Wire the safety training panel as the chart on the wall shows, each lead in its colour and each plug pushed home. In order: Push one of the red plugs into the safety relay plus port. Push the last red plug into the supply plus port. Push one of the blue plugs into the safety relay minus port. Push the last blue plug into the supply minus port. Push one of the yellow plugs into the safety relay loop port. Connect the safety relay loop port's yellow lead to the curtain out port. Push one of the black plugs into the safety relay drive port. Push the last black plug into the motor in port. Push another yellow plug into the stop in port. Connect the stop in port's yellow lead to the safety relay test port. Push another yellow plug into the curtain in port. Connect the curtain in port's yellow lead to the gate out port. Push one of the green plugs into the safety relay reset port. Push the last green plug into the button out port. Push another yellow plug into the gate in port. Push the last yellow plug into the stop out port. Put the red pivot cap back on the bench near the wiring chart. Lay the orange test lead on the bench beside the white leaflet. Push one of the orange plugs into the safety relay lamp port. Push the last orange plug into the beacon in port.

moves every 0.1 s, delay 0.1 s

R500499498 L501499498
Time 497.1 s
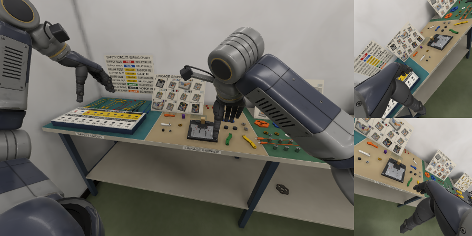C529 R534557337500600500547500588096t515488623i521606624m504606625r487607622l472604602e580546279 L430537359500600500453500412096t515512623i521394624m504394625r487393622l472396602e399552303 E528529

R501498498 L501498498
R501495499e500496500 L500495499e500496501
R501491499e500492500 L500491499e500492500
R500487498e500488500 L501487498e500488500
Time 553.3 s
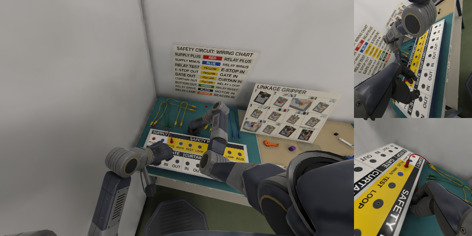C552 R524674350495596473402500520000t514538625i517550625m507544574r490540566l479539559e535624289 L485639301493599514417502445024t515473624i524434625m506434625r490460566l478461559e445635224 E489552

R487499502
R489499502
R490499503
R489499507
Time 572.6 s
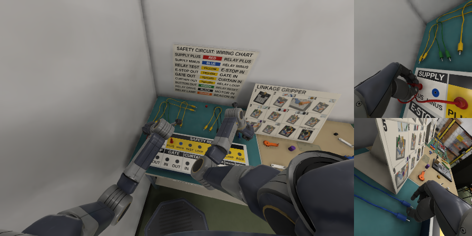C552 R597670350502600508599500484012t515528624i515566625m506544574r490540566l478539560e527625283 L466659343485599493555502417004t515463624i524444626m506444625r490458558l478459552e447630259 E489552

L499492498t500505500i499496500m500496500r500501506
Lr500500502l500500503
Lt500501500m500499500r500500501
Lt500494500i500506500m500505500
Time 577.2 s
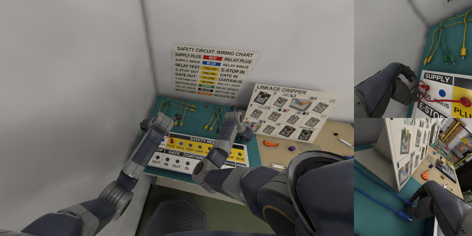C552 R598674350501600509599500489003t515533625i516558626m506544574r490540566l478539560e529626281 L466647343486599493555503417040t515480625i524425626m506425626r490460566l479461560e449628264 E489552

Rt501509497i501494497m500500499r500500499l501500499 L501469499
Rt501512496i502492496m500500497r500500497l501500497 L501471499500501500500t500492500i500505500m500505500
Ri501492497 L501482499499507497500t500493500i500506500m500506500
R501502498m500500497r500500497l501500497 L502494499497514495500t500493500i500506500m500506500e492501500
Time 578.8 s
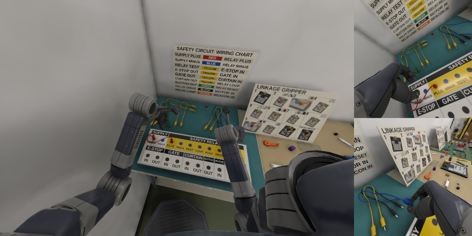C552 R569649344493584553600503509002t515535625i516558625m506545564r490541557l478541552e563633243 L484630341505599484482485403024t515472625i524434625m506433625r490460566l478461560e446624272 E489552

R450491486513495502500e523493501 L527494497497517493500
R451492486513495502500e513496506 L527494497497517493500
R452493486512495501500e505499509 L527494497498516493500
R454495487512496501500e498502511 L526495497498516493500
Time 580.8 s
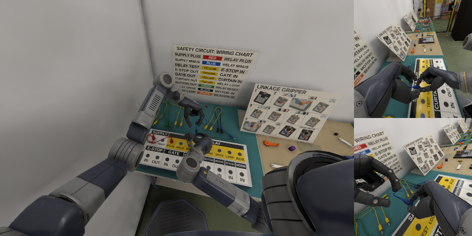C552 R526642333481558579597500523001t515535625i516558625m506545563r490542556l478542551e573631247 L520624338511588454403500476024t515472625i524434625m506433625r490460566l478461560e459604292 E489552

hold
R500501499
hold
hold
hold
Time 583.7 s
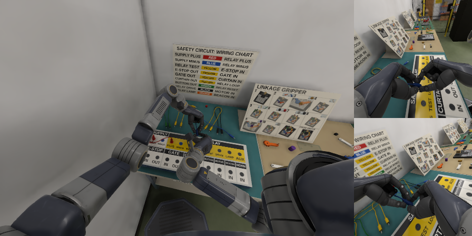C552 R527642333481558579597500523003t515534625i516559625m506545563r490543556l478542551e573631247 L525639339511586451403500478003t514463625i524443626m506447625r490460561l479460555e462603291 E489552

Rt500497500i500503500
Rt500496500i499504500 Lr500499497l500499498
Rt500494500i499507500m500501503r500498502l500499501
Rt500496500i499507500m500499507r500499506l501498505
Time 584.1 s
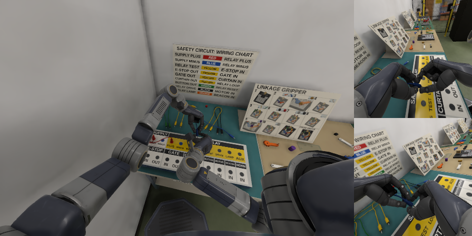C552 R527642333481558579597500523010t514530625i515563625m507546563r490541557l478542551e573631247 L525639339511586451403500478002t515462624i524442627m506448624r491459557l479460553e462603291 E489552

Ri500503500m500497506r500499506l500498504 Li498510496r499499499l500499499
Rm500498506l501499506
R500499498m500501503r500500502
R500497496i500499500m500501504r500500502l501500504 Lr500499499l500499499
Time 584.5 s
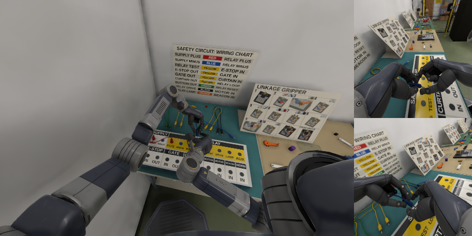C552 R527642333481558579597500523013t514527625i515567625m507543571r490540563l479539557e574631247 L525639339511586451403500478002t515462624i525442626m506448624r490458557l478459552e462603291 E489552

R501495493r500500502l500500502
R502491488r500500502 L497495499504497502500
R503489484499500500500m500500501r500500502 L494491500508493505500
R505491490494498498500 L490492498510490506500t502485495i497512496m500504498r500499500
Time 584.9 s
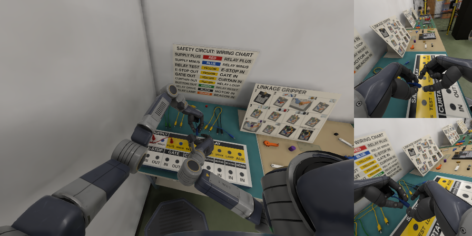C552 R528639329481558579597501523013t514527625i515566625m507544573r490540565l478539559e576630247 L524637339510590457404498472001t514462624i525442626m506449624r490458556l478458551e460606289 E489552

R509495500489496495500 L486494495511489507500t502484494m500505498
R519498508486496494500 L484496493512489507500t503482494i497513496
R530498512485496494500 L483497492512489507500
R538498515486496494500e498499491 L483498492512489507500
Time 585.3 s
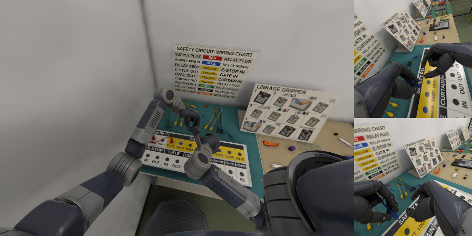C552 R535638331481572566596499529013t514527625i515566625m507544574r490540566l478539559e576630245 L518636338507596473410495457000t514460624i526442627m506449624r490457556l478458551e455614283 E489552

R542499516487496495500e495501493 L484500492512489507500i496514495m500505498
R544500516488496495500 L485502492512490508500
R544500517490497495500 L485503492512489508500
R544500517490497495500 L487506493512489507500
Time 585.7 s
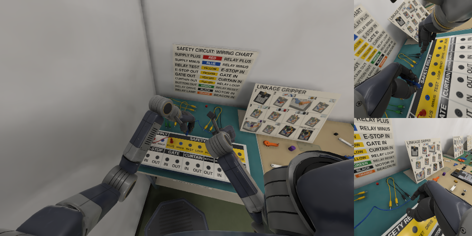C552 R556639339484586548593497535013t514527625i515566625m507544574r490540566l478539559e570631241 L510637336498600494421495439000t514459624i527441627m506450624r490457556l478458551e450624271 E489552

R543500517490497495500 L490509494512489507500
R538503515490497496500 L493511495511490507500
R533506513490497496500 L495513496509492506500
R531508512490497495500 L496516497508493505500
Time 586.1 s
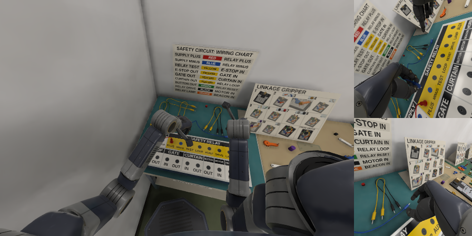C552 R572640345486593535592498540013t514527625i515566625m507544574r490540566l478539559e548635248 L507641335489599508430498428000t514459624i527441627m506450624r490457556l478458551e449628264 E489552

R531512513488497494500e463488547 L497523497505496503500
R528517513486497493500 L499527497502499501500
R519522510487496493500 L500524499
R508522505489496495500 L500517499
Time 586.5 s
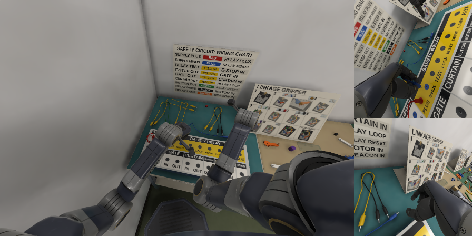C552 R586647349493599515589500545013t514527625i515566625m507544574r490540566l478539559e528630267 L506652334485598513434500425000t514459624i527441627m506450624r490457556l478458551e448631256 E489552

R502512502494498497500 L499508498
hold
L499499499
hold
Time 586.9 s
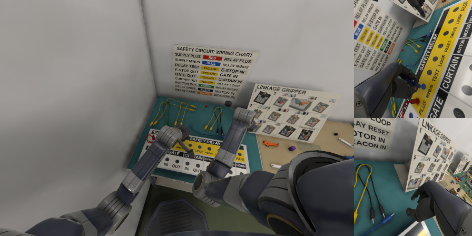C552 R587652350496600507588500548013t514527625i515566625m507544574r490540566l478539559e528630271 L506655334485598514434500425000t514459624i527441627m506450624r490457556l478458551e447632254 E489552

hold
L499500498502500496500
L497501497503500492500
R499499498 L496501496503500490500
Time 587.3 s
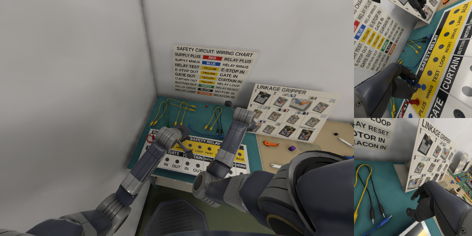C552 R587652350496600507588500548013t514527625i515566625m507544574r490540566l478539559e528630271 L505655334489598515434504425000t514459624i527441627m506450624r490457556l478458551e447632252 E489552

L496501496503500490500
L496502496503500490500
L497502497503499491500
L498502499502499495500
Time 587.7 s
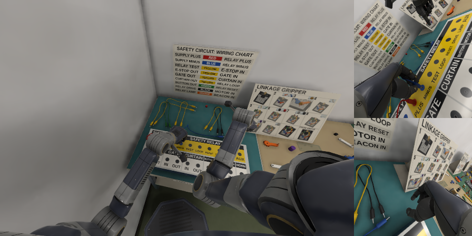C552 R587652350496600507588500548013t514527625i515566625m507544574r490540566l478539559e528630271 L505656333504598520436517425000t514459624i527441627m506450624r490457556l478458551e445634244 E489552

L499503501501500498500
L499503503
L499503502
L499502501
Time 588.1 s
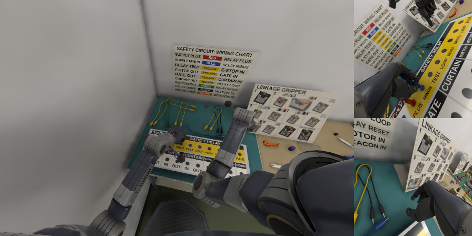C552 R587652350496600507588500548013t514527625i515566625m507544574r490540566l478539559e528630271 L504657334507598521437521425000t514459624i527441627m506450624r490457556l478458551e445634241 E489552

L499503499
L500504498
L500504497
hold
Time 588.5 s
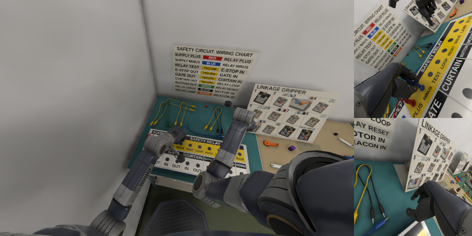C552 R587652350496600507588500548013t514527625i515566625m507544574r490540566l478539559e528630271 L504658334507597521437521425000t514459624i527441627m506450624r490457556l478458551e445634241 E489552

hold
hold
hold
R499497499500492500500 L499503498
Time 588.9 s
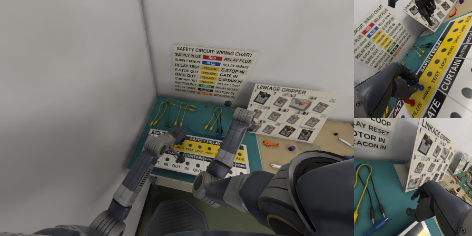C552 R587652350496600507588500548013t514527625i515566625m507544574r490540566l478539559e528630271 L504658334507597521437521425000t514459624i527441627m506450624r490457556l478458551e445635241 E489552

R498495499500484500500 L499505498t503486495m499504498
R498495499500482500500 L499506498t503487495
R497497500500482500500 L500506498i495513495m500503498
R495500500501482500500 L500501499t502492497i496509497m500500499r500501502l501501502
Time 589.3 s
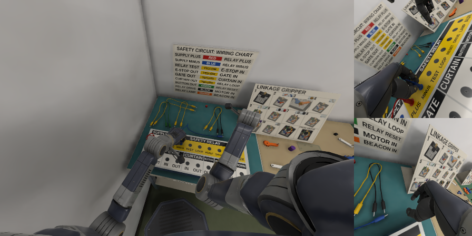C552 R586650350495600506575500566013t514527625i515566625m507544574r490540566l478539559e531631270 L504659334507597521437521425000t513459624i526442627m505450624r490457556l478458551e445635240 E489552

R493502500501482500500 L500496500499500502500t502502500i497503498m501493501r500501504
R492503500500482500500 L502493501498500506500t502508501i498498499m501489502r500503507l501502507
R491504500500482500500 L504492501497500510500t502509501i499499498m501488502r500502507l500502504
R491506499500482500500 L504493500496501513500t501508500i499499498m500490501r500501505
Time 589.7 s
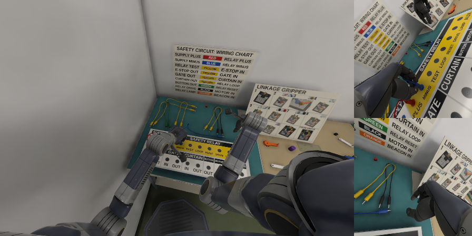C552 R583652351493600504553500584013t514527625i515566625m507544574r490540566l478539559e534632267 L505658334501598519436515425008t515464624i524439626m506443625r490459562l479460556e445634243 E489552

R491507499500482501500 L504494500496500512500t500495500i499506499m500504500r500500503l500501503
R491508500500482501500 L503496500498500507500t500494500i500504500m500505500
R491509500501482500500
R491510499501482500500 L499500498t500495500i500504500m500505500
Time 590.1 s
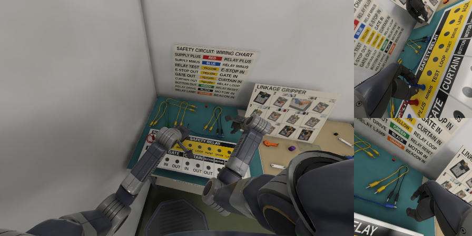C552 R579655351492600502528500596013t514527625i515566625m507544574r490540566l478539559e537633266 L506656334487598515434503425005t515463625i524443625m507443625r490460566l479461559e447632252 E489552

R492513499500483500500 L499502498t500495500m500505500
R493519499500488500500 L499506498t500497500i500505500m500505500
R495525500500494500500 L498511498t500497499i500501500m500501499
R497524499 L498514497t501492497i499503499m499503498r500500499l500500499
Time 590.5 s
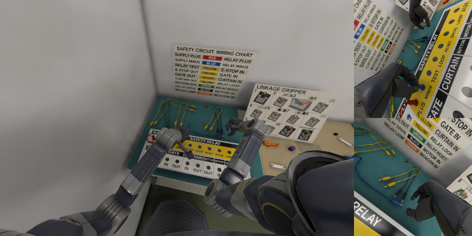C552 R576663351492600500506500600013t514527625i515566625m507544574r490540566l478539559e539633265 L506657335488598515434504425000t514460625i524446626m507447626r490460566l479461559e447632252 E489552

R498518500 L498517496499500501500t502491497r500500497l501499498
R499509500 L498519496l501500497
R499502500 L498517497i499503499r500500497l501500497
R500500500 Lr500499498l500500498
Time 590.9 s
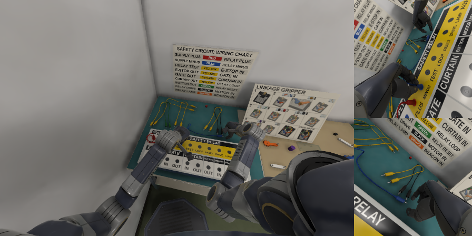C552 R575670352492600500506500600013t514527625i515566625m507544574r490540566l478539559e540634263 L506659335488598517434505425000t513460624i524446625m505446625r490460563l479461556e447633252 E489552

L498516497
L498515497
Lr500499499l500499499
hold
hold
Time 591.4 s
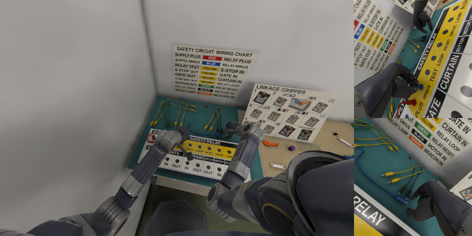C552 R576670352492600500506500600013t514527625i515566625m507544574r490540566l478539559e540634262 L506659335488598517434505425000t512460624i524446625m505446625r490458561l479460555e447633251 E489552

hold
hold
R500500502
hold
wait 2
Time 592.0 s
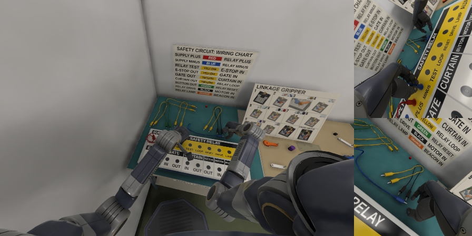C552 R576670352492600500506500600013t514527625i515566625m507544574r490540566l478539559e540634263 L506659335488598517434505425000t512460624i524446625m505446625r490458561l479460555e447633251 E489552

R497489500e496499504 L499506499t503493498i499502499m500502499
R494481500500499500500 L500499500t503501499i500496500m501496500r500501502l500500502
R488490500500498500500 L500497501t502510500i500490500m501490500r499500502l500501504
R485503500 L500497500t502512500i500488500m501488500r499500503
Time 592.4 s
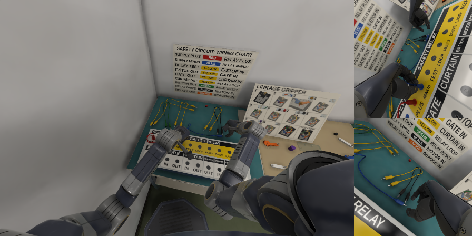C552 R574665352492600501505500600013t514527625i515566625m507544574r490540566l478539559e539633263 L506658335487598515434502425002t513461624i524444625m506444625r490459562l478460556e447632252 E489552

R490510498 L500493498t501512500r500500502l501501503
R496512498 L500487498t500506500r500500502l500500501
R498508498 L500478499t500502500l500500501
R499503499 L499471500500499499500r500501501
